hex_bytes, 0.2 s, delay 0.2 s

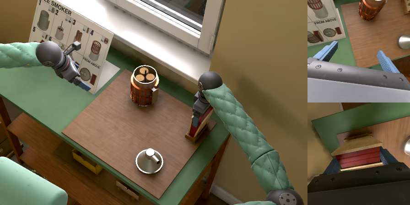R 266 1408 965, 0 100 0, -58 0 -82, 92. L -216 1297 1052, 44 87 23, 47 -1 -88, 110. Camera 2320, 4 81 59, 100 -5 0

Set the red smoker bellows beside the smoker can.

8017FF7DB800800800424800800800800800800007
